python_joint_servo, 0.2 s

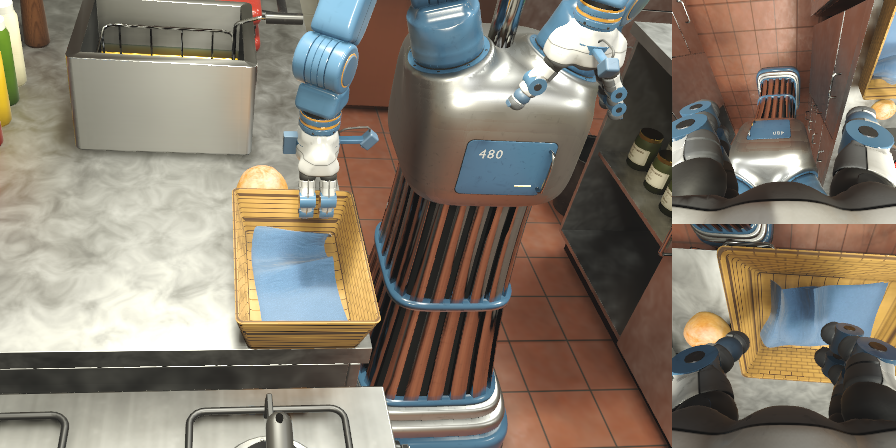R joints 7 33 -31 104 0 39 -33, 400 -414 140, -4 3 -100, 100 0 -4, 66, tips 0 -45 116, 15 44 118, -15 44 118. L joints -49 39 -18 84 -6 69 126, 440 -78 338, 0 0 -100, 0 -100 0, 115, tips 0 72 116, 15 -71 117, -15 -71 117. Torso joints 319. Camera 1312 -578 825, -76 17 -63, 12 98 12
right.servo_j([0.128, 0.572, -0.549, 1.815, -0.003, 0.678, -0.569])
right.gripper.move(0.066)
right.move_thumb(0.000, -0.045, 0.116)
right.move_index(0.015, 0.044, 0.118)
right.move_middle(-0.015, 0.044, 0.118)
left.servo_j([-0.850, 0.688, -0.317, 1.472, -0.097, 1.204, 2.196])
left.gripper.move(0.115)
left.move_thumb(0.000, 0.072, 0.116)
left.move_index(0.015, -0.071, 0.117)
left.move_middle(-0.015, -0.071, 0.117)
torso.move(0.319)

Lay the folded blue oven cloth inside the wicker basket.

right.servo_j([0.222, 0.653, -0.468, 1.704, 0.072, 0.769, -0.629])
right.gripper.move(0.082)
right.move_thumb(0.000, -0.053, 0.116)
right.move_index(0.015, 0.052, 0.118)
right.move_middle(-0.015, 0.052, 0.117)
left.servo_j([-0.850, 0.690, -0.317, 1.470, -0.097, 1.205, 2.196])
